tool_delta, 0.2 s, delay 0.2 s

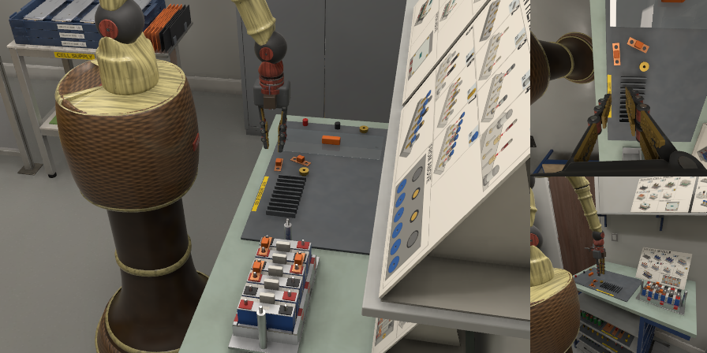R -21 987 1493, -1 100 -2, 99 1 -16, 28. Base. Camera 1136, -3 59 80, 100 4 0

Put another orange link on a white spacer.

R585496550500502499500 B500500500
